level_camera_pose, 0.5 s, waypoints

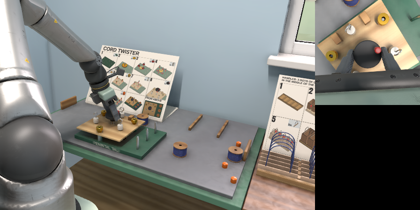R -148 439 967, 30 94 17, 55 -3 -83, 56. Base. Camera 539, 2 38 93, 100 -5 0
R463610492530594517555497417056 B500500500

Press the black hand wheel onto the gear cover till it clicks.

R463610492529594517555498417071
